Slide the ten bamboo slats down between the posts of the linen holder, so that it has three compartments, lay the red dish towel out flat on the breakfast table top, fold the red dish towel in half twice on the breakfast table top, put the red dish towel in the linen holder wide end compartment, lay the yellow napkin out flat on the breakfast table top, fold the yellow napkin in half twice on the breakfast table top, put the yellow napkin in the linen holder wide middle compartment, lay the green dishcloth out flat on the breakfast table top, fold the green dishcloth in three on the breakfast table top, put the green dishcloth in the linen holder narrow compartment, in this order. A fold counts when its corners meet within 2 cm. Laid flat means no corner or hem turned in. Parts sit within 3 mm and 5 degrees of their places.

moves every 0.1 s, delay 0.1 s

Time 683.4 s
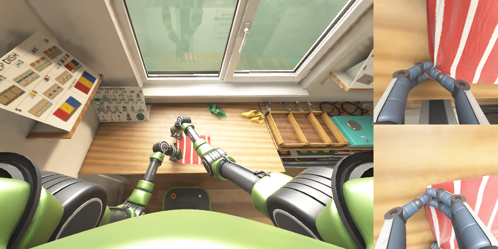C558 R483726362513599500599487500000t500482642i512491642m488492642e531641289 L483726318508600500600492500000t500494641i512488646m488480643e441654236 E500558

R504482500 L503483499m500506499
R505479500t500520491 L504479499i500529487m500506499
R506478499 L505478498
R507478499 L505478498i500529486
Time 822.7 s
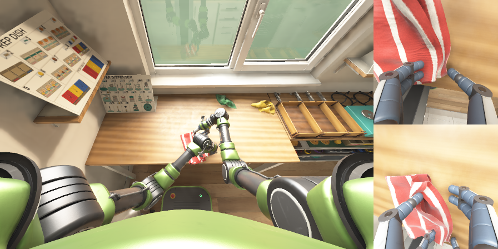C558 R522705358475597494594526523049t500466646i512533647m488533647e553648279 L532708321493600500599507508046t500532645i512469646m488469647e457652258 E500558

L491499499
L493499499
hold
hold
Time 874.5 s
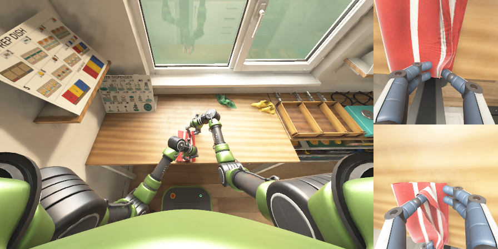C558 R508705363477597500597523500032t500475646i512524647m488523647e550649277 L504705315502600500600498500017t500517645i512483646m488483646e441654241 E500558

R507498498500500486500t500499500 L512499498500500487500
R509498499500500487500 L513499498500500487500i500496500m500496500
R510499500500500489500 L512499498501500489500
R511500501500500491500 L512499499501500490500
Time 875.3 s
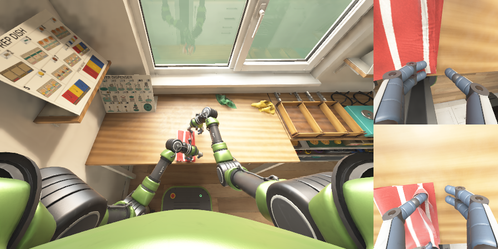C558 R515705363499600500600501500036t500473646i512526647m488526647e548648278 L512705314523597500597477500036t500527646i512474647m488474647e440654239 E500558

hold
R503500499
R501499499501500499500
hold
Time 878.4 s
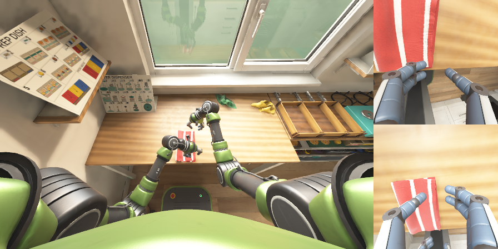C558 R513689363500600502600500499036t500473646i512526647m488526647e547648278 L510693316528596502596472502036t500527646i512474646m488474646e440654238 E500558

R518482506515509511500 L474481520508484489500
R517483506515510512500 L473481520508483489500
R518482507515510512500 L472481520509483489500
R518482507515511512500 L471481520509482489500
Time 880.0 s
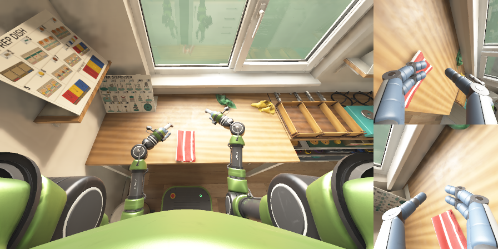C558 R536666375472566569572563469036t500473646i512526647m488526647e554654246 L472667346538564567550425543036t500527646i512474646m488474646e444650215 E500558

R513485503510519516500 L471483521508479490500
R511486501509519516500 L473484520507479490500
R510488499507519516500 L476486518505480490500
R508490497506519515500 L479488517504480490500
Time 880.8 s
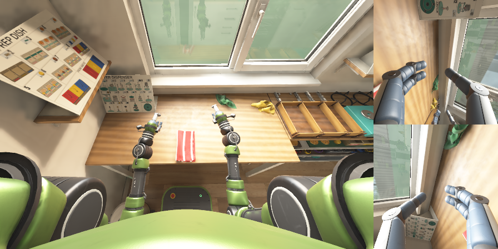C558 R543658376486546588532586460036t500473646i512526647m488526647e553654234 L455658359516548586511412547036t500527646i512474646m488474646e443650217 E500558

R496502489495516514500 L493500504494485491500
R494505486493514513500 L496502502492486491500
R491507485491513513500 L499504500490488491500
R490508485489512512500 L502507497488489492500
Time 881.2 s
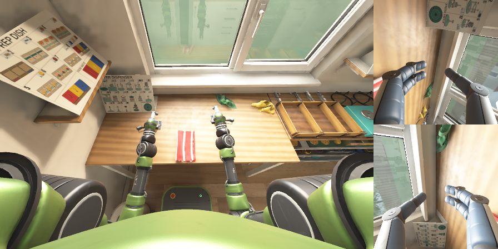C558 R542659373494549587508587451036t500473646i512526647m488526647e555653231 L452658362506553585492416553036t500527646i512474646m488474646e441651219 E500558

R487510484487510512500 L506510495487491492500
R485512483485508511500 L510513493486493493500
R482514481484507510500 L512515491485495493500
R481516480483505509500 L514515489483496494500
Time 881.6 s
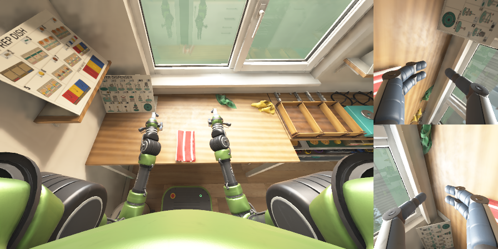C558 R538662368497560580491579440036t500473646i512526647m488526647e557653229 L454662360503564577479425563036t500527646i512474646m488474646e439651222 E500558

R481518479482504508500 L515517488482498495500
R481519479481502507500 L517518487482499496500
R481519478481501506500 L518519486482501496500
R480519477480500505500 L519519485482502496500
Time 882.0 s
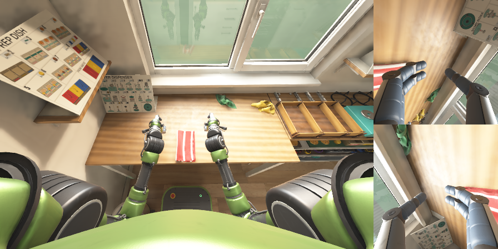C558 R532668362494574567481565426036t500473646i512526647m488526647e559653230 L459668357505577564473440575036t500527646i512474646m488474646e438652226 E500558

R479518477481499504500 L519519484482503497500
R478517479481498504500 L519519484482504497500
R478517480481497503500 L519519485483504498500
R479518480481497503500 L519519486483505498500
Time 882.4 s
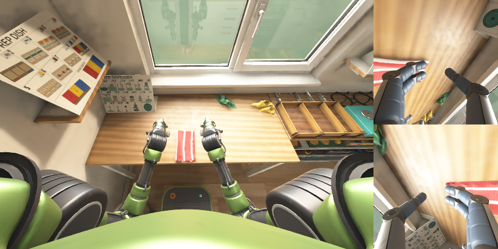C558 R526675354490586550480548415036t500473646i512526647m488526647e559653232 L465674352510588547474456586036t500527646i512474646m488474646e438653229 E500558

R480518481482496502500 L520519486483506499500
R481518482483496502500 L520518486484506499500
R481518483483495501500 L521518485484507499500
R481518484483495500500 L520518485485507500500
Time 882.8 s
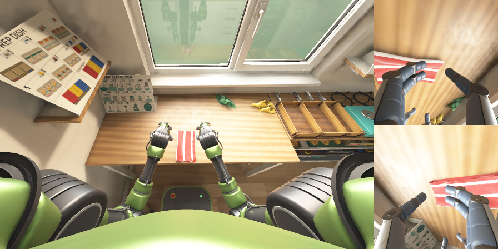C558 R519681348486594532482530406036t500473646i512526647m488526647e558654236 L471681347513594530479473594036t500527646i512474646m488474646e439654234 E500558

R481517484484495500500 L519518484485507500500
R482517484484495500500 L519517484485507500500
R482517484484494500500 L519516485486507500500
R482517483484494500500 L519517486486508500500
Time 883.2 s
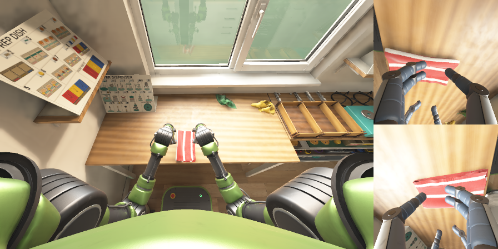C558 R513687343485598514487513402036t500473646i512526647m488526647e556654241 L477687342515598514486489598036t500527646i512474646m488474646e441654238 E500558

R485514485487495500500 L516514490488507500500
L510509493
R496504494496498500500
hold
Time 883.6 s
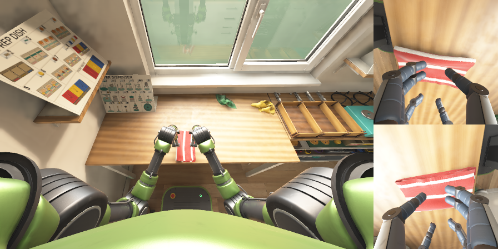C558 R509691338485599501492500400036t500473646i512526647m488526647e554654245 L482691338515599501493500600036t500527646i512474646m488474646e442654242 E500558

hold
hold
R499506500t500496500i500504500m500504500 L502507500500501500500t500504500i500496500m500496500
R498514501500498500500t500488500i500512500m500513500 L503516500500502500500t500513500i500488500m500488500
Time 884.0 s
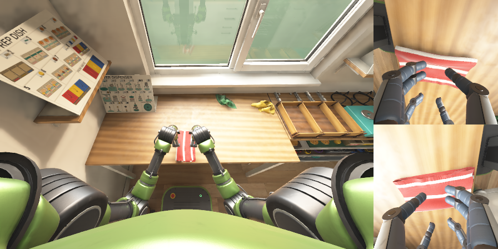C558 R509691338485599500493499400036t500473646i512526647m488526647e554654245 L482691338515599500493501600036t500527646i512474646m488474646e442654243 E500558

R497525501501497500500t500480500i500520500m500520500 L505527499500503500500t500520500i500480500m500480500
R497532500501495501500t500482500i500518500m500518500 L504534497501504500500t500518500i500482500m500482500
R498533499 L503534497501504499500i500489500m500489500
R499529499 L502530498
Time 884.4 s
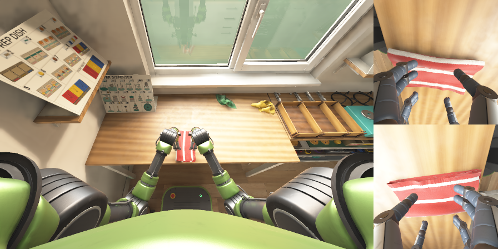C558 R508699339485599500497499400075t500453646i512545647m488545647e554654245 L483700338515599500496501600075t500547646i512455647m488455647e442654242 E500558

R500523499t500499500 L501523499
R501518499 L500518499
R501512499 L500511499
R500506499 L500506499
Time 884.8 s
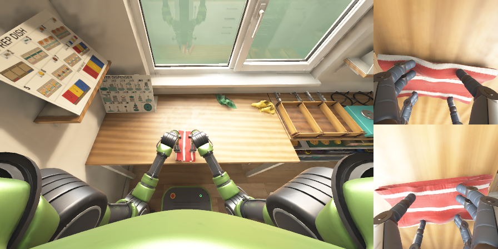C558 R508707339484599500498499400080t500451646i512548647m488548647e555654244 L484707338516599500498501600079t500549646i512453647m488453647e442654241 E500558

hold
R500501498
R500501496 L500501496i500499500
R500501492 L500501492
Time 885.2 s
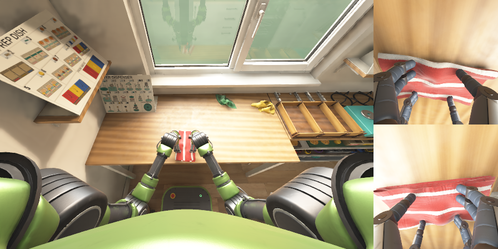C558 R508708339484599500498499400080t500451646i512548647m488548647e555654244 L484708338516599500498500600079t500549646i512453647m488453647e442654241 E500558

R499501487 L500501487
R499501482 L500501483
R499501479 L500501480t500499499i500498500
R499502478i500502500 L500501479
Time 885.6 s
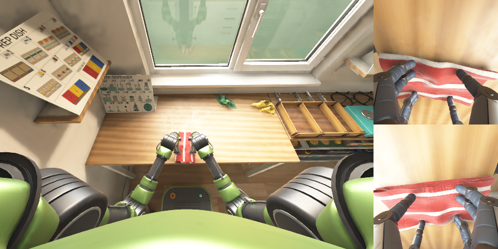C558 R507708335484599500498499400079t500451646i512547646m488548647e556654242 L484708335516599500498500600080t500550646i512453647m488453647e441654239 E500558

R499502478 L500502478
R499501478 L500502478
R499501481i500503501 L500502481i500497500
R500502484 L500501484t500500501
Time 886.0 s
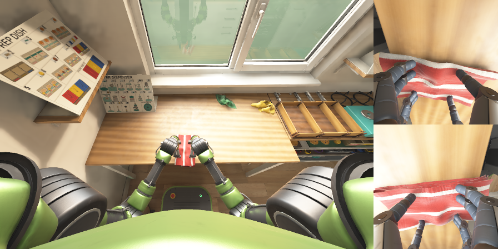C558 R507708329484599500498499400079t500451646i512546646m488548647e559654237 L484708329516599500498500600079t500549645i512453646m488453647e438654234 E500558

Ri500504501
R500502494t500500499i500504500
hold
Li500497501
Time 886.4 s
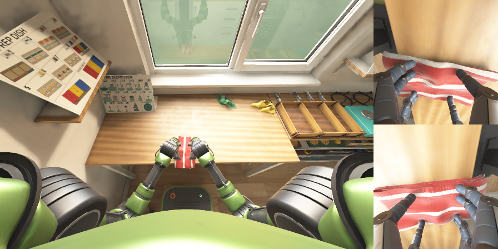C558 R507708326484599500498499400080t500451645i512547647m488548647e560654235 L484708326516599500498500600080t500549646i512453646m488453647e436653231 E500558

Ri500504500
hold
Rt500500501 Li500497500
hold
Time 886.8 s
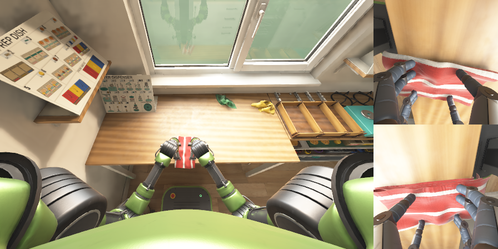C558 R507708326484599499498499400080t500451645i512548646m488548647e560654235 L484708326516599500498500600080t500549646i512452647m488453647e436653231 E500558

hold
Li500497500
Lt500499500
hold
R500498498501500500500 L500498498501500500500
R500492496503500500500 L500492496502500500500
R500485494504500500500 L501485494504499500500
R501480493505500500500 L501480493505499500500i500499500
R501481494504500500500i500499500 L501480493t500501500i500502500
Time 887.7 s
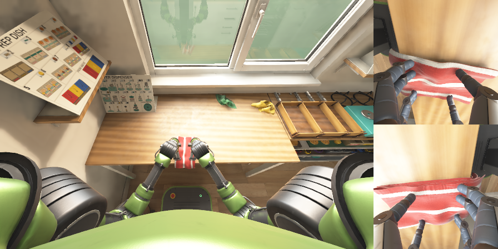C558 R507706325484599501498501400081t500451646i512550647m488548647e561653233 L484706325516599501498499600080t500549646i512450647m488452647e435653230 E500558

R500487496503501500500i500497500
L500493498501500500500
hold
hold
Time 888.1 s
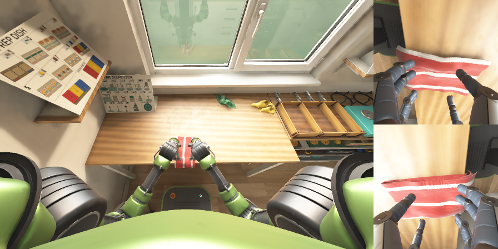C558 R507701324484599505497505400080t500451646i512549647m488548647e563653232 L484701324516599505497496600080t500549646i512451647m488452647e434652228 E500558

hold
hold
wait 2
R501496495502500500500t500496500i500504500m500504500 L500496495502500500500t500504500i500497500m500496500
R502492490504500500500t500488500i500512500m500512500 L500492490504499500500t500512500i500488500m500487500
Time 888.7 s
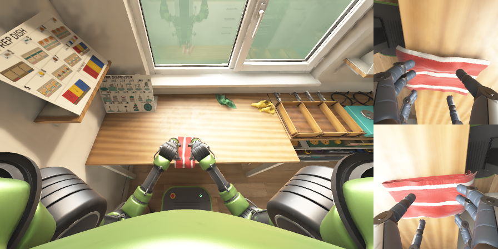C558 R507701324484599505497505400080t500451646i512548647m488548647e563653232 L484701324516599505498495600080t500549646i512451647m488452647e434652228 E500558

R503489483508501500500t500481500i500519500m500519500 L499488482508499500500t500519500i500481500m500481500
R504488477510502499500t500481500i500521500m500521500 L498487476511498500500t500519501i500479500m500479500
R504490472512502499500t500488500m500515499 L497490471512498501500t500512500m500485499
R503494470513502500500t500492499 L497495469513498500500t500507499
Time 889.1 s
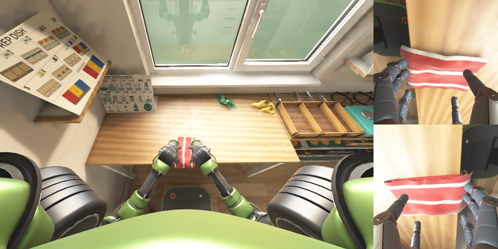C558 R508699320485598512496511401117t500432646i512567647m488567647e568652227 L484699320515598512496489599118t500568646i512433647m488433647e429651223 E500558

R503503467515502500500 L498505467514498500500
R503514465516502500500t500498500 L498514466516498500500
R502523466516502500500 L499522469517498500500
R501527472516502500500 L499527475516498500500
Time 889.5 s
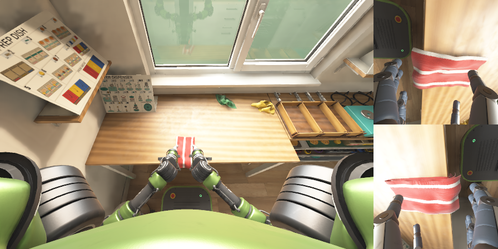C558 R509699311486595527494526404126t500425645i512574647m488574646e581647223 L483699310514595527494474596126t500574645i512426647m488426646e416646218 E500558

R500526482513502500500 L499527485513498500500
R500522493510501500500 L499524494510499499500
R500519502507501500500 L499520502507499500500
R500517507505500500500 L500517506505499500500
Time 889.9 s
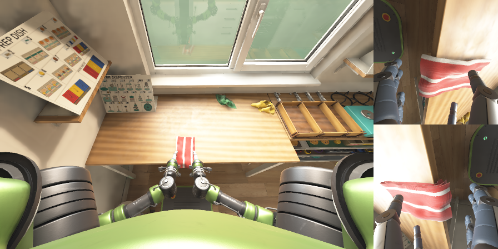C558 R509707304487590541492541409126t500425646i512574647m488574646e591645228 L483707305513590541492459591126t500575645i512426647m488426646e405643223 E500558

R500513509504500500500 L501512509504499500500
R501509509503500500500 L501508509503500500500
R501505507 L501504507502500500500
hold
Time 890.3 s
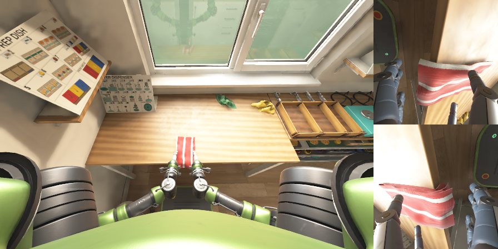C558 R509711307487588546492545411126t500425646i512574647m488574646e589646228 L483711307513588546491455589126t500575645i512426647m488426646e406644223 E500558

hold
hold
hold
R499500501 L500500505
R499501502 L501500511
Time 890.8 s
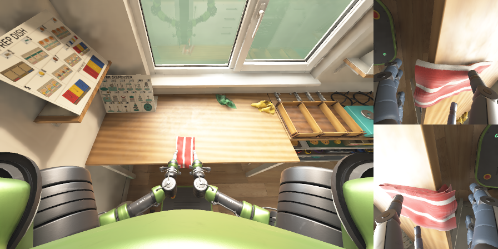C558 R510712308487587547492546412126t500425646i512574647m488574646e588646228 L483712308513587547491454588126t500575645i512426647m488426646e407644223 E500558

R499500504 L501500520
R499500505 L501500526499500500500
R498500506 L501500526
R498501507 L501499522
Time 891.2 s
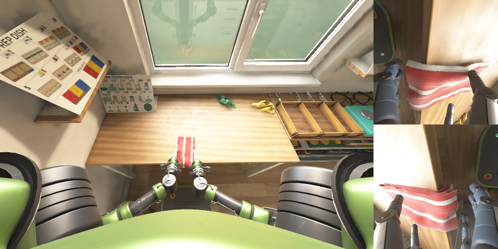C558 R509712309487587547492546412126t500425646i512574647m488574646e588646228 L483712313513588546491454589126t500575645i512426647m488426646e412646221 E500558

R498502507 L501496514499500500500
R498502508 L501492508
R498501508 L500485504499500500500
R499500508 L500479502499500500500
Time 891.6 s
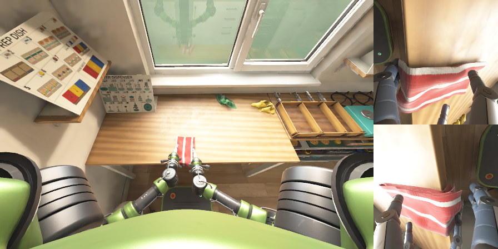C558 R509712311487588547492546412126t500425646i512574647m488574646e585647227 L483712318513588545491455589126t500575645i512426647m488426646e417647221 E500558

R499499507 L500475501499500500500
R499499506 L502474501498501500500
R499500506 L502475503498501500500
R499500506 L502477505497501500500
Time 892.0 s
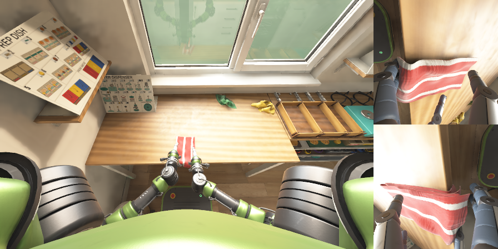C558 R508712314487588547492546412126t500425646i512574647m488574646e583648227 L483704319513589544491457590126t500575645i512426647m488426646e417647220 E500558

R499501505 L501481506
R499501504 L500486505498500500500
L500491503
hold
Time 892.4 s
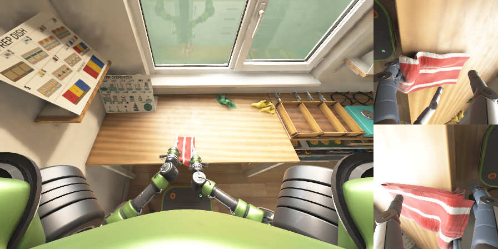C558 R508713315487588547492546412126t500425646i512574647m488574646e582648227 L484698321513590541492459591126t500575645i512426647m488426646e418647219 E500558

hold
hold
hold
L499501496t500491500i500508500m500509500
L499503492t500488500i500512500m500513500
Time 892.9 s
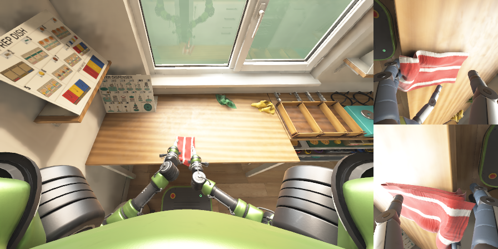C558 R508713316487587547492546412126t500425646i512574647m488574646e582648227 L484697321513590541492460591126t500575645i512426647m488426646e419647219 E500558

L500505489501500500500t500488500i500510499m500512500
L501505488t500489500i500510499m500511500
L501505488t500489500i500511500m500512500
L500505488501500500500t500489500i500512500m500512500
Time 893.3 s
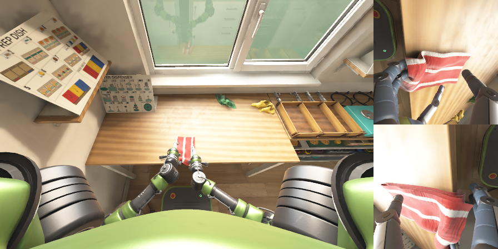C558 R508713316487587547492546412126t500425646i512574647m488574646e582648227 L484698319513590542492459591103t500560646i512440647m488441647e417647219 E500558

L500505488t500497500i500501500m500500499
L499505488502500500500t500492500i500507500m500506500
L500505488t500497500i500503500m500504500
L500504489t500496500i500504500m500506500
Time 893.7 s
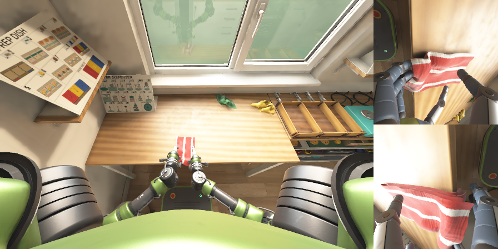C558 R508713316487587547492546412126t500425646i512574647m488574646e582648227 L484700315513590543492458590085t500551646i512448647m488449646e413646219 E500558

L501503492501500500500t500496500i500503500m500504500
Lt500484499i500512500m500512500
Lt500497500i500503500m500503500
Lt500504500i500499500m500498500
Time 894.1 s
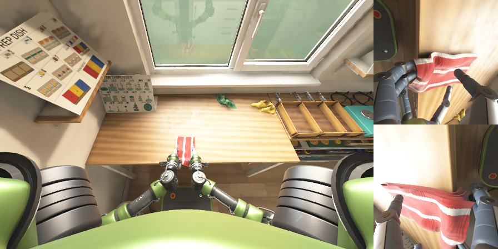C558 R508713316487587547492546412126t500425646i512574647m488574646e582648227 L484701312513589544492457590069t500543646i512455647m488457647e410645220 E500558

hold
hold
Lm500498500
hold
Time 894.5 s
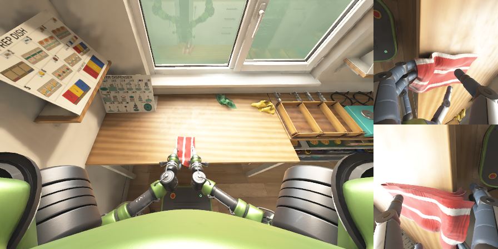C558 R508713316487587547492546412126t500425646i512574647m488574646e582648227 L484701312513589544492457590074t500546646i512455647m488455647e410645220 E500558

hold
R501499489 L500500492t500509500i500492500m500491500
R502499478 L500501484501499500500t500517500i500483500m500483500
R503497470 L501502478t500516500i500484500m500484500
R503495469 L501502477502499500500
R501490471 L502502476
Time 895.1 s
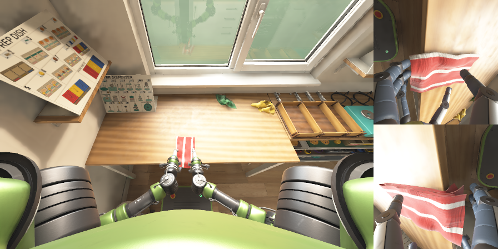C558 R508713311487587547492546412126t500425646i512574647m488574646e586647228 L484701308513589544491456590103t500560646i512441647m488441647e407644222 E500558

R500486473 L501503476502500500500
R498480474 L501504475
R497477476 L501503477
R497481483 L502502483501500500500
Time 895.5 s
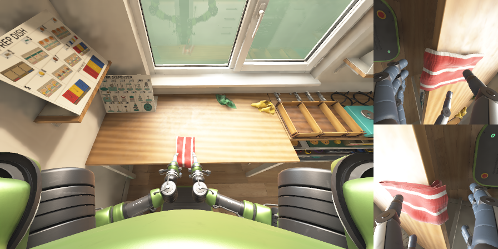C558 R509709302487587547492546412126t500425646i512574647m488574646e592645232 L484702301513588546491454589110t500564646i512437647m488437647e401642229 E500558

R499489490
R500496496
hold
hold
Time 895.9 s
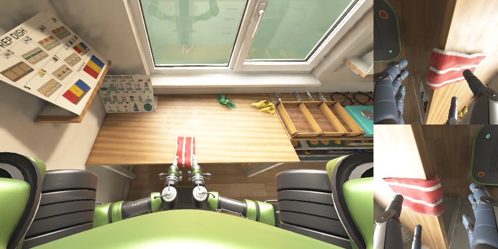C558 R508704297487587547492546412126t500425646i512574647m488574646e595644236 L485703297513587547491453588110t500564646i512437647m488437647e398642233 E500558

hold
hold
Lt500506500i500507500m500507500
Lt500512498i500520502m500520502
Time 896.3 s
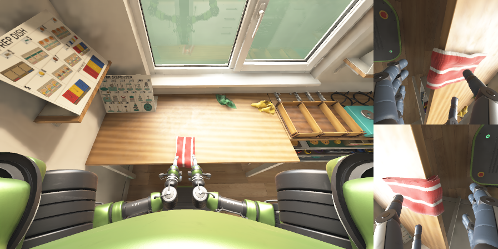C558 R508704297487587547492546412126t500425646i512574647m488574646e595644236 L485703297513587547491454588110t500564646i512437647m488437647e398642234 E500558

Lt500518494i500522502m500522502
Lt500519492i500522500m500522500
Lt500516492i500522498m500521498
Lt500512493i500520498m500519498
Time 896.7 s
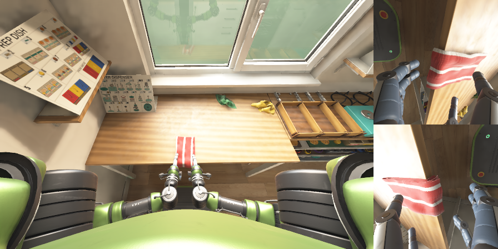C558 R508704297487587547492546412126t500425646i512574647m488574646e595644236 L485703297513587547491454588105t500585640i512462648m488462648e398642234 E500558

Lt500510494i500513499m500513499
hold
hold
hold
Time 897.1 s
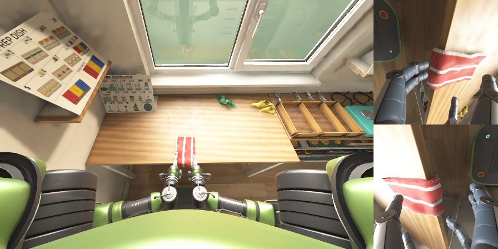C558 R508704297487587547492546412126t500425646i512574647m488574646e595644236 L485703297513587547491454588102t500597632i512479647m488478647e398642234 E500558

Rt500489494i500498499m500496500
Rt500478487i500491502m500489503
Ri500477506m500477506
Ri500477504m500477504
Ri500477503m500477503
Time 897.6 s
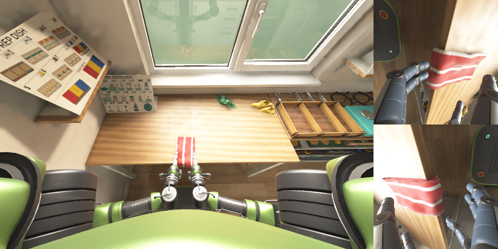C558 R508704297487587547492546412126t500407635i512564649m488563649e595644236 L485703297513587547491454588102t500597632i512479647m488479647e398642234 E500558

Ri500478501m500478501
Ri500481499m500481499
Ri500486498m500487498
Ri500490498m500491498
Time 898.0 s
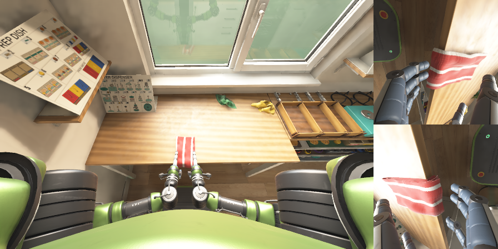C558 R508704297487587547492546412115t500403633i512536652m488535652e595644236 L485703297513587547491454588101t500597632i512479647m488479647e398642234 E500558

Ri500492497m500493497
Ri500493497m500493497
Ri500495497m500495497
hold
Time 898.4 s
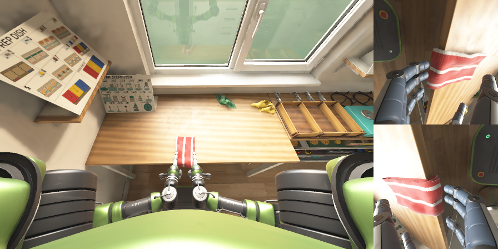C558 R508704297487587547492546412104t500403633i512524648m488524648e595644236 L485703297513587547491454588101t500597632i512479647m488479647e398642234 E500558

hold
R500505499501500500500 L500505500
R500511499502500500500 L500512500501501500500
R499519499503499500500 L500521500503502500500
R498524499504498500500 L500527500504503500500
